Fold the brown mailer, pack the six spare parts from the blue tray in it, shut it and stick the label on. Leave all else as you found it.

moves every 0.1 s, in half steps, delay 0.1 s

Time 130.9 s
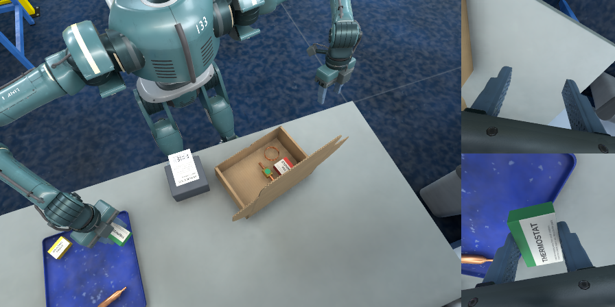C565 R418698281517598488556500583044e347630324 L576676383512598483583500556060e574627467

R625478542500526500500e577502427
R625478543500526500500e589500425
R624480544502526499500e603500429
R624478544500528500500
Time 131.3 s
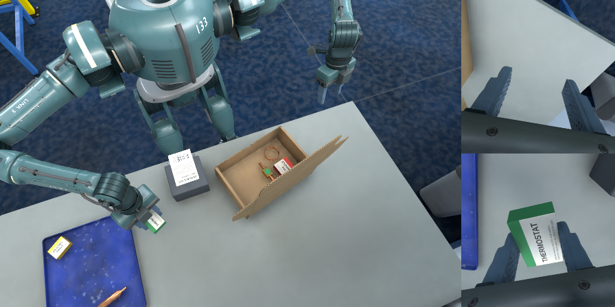C565 R444694289515598485571500571044e366630308 L576677383512598483583500556060e574628467

R625478543499526498500
R625482543499522498500
R625488542502516499500
R625492543e639496480
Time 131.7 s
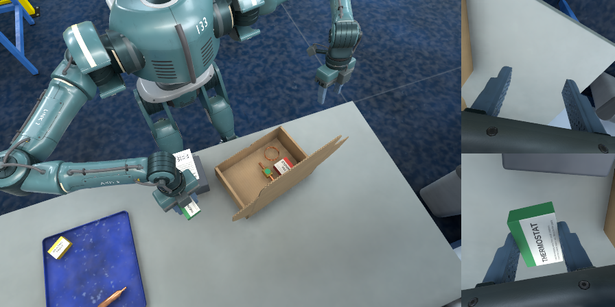C565 R470689298512598483582500558044e393630298 L576676383512598483583500556060e574627467

R625498543
R627498543497500499500
R625506542
R610534534499500498500
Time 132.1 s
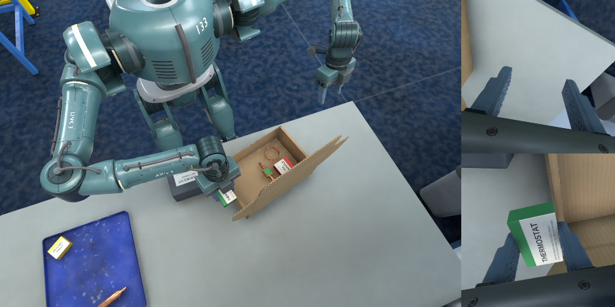C565 R497689307511598483583500556044e422631299 L576676383512598483583500556060e574628467

R590566524e585534527
R553596508e552548523
R522608495e522554516
R503596491e506550511
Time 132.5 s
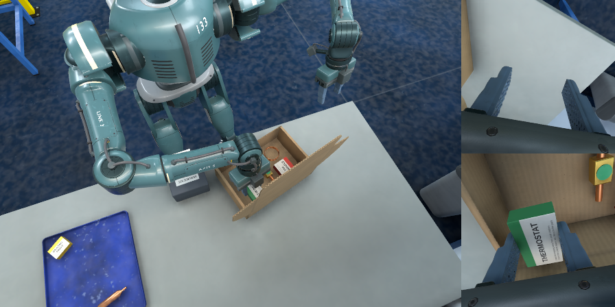C565 R513704311511598483583500555044e435640304 L576677383512598483583500556060e574627467

R501570491499500498510e501536508
R501536496
hold
hold
